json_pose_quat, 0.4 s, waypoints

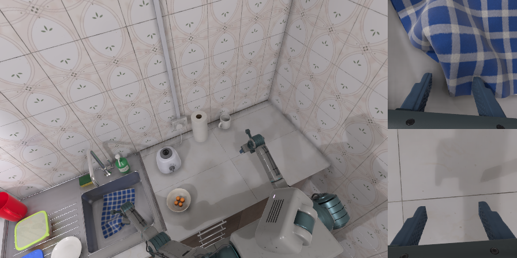R 658 -303 943, 37 0 -93, 0 -100 0, 70. L 653 589 736, 14 24 -96, 91 -42 3, 54. Camera -10 277 2236, 60 -20 -77, -41 -91 -8
{"right": {"position": [0.658, -0.303, 0.943], "rotation": [0.002, -0.982, -0.001, -0.191], "gripper": 0.070}, "left": {"position": [0.653, 0.589, 0.736], "rotation": [0.065, -0.832, -0.536, -0.127], "gripper": 0.054}}

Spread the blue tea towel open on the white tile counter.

{"right": {"position": [0.659, -0.303, 0.943]}, "left": {"position": [0.654, 0.588, 0.732], "gripper": 0.042}}
